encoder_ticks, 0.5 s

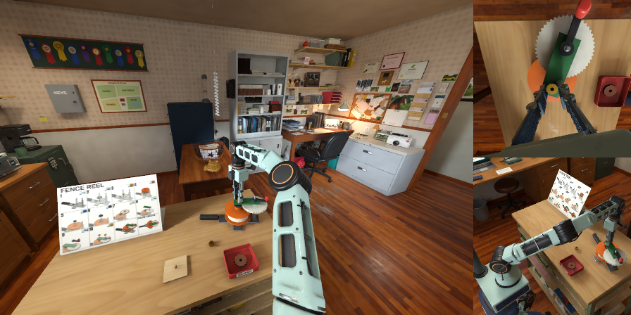R joints 41 60 57 56 -47 84 -96, 641 -191 154, 0 0 -100, -99 -16 0, 25. Torso joints 330. Camera 5 98 683, 84 -37 -39, -40 -92 0
2516,2728,2699,2689,1515,3000,959,25,330

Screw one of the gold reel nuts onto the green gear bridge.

2510,2720,2675,2691,1535,2991,1173,14,330
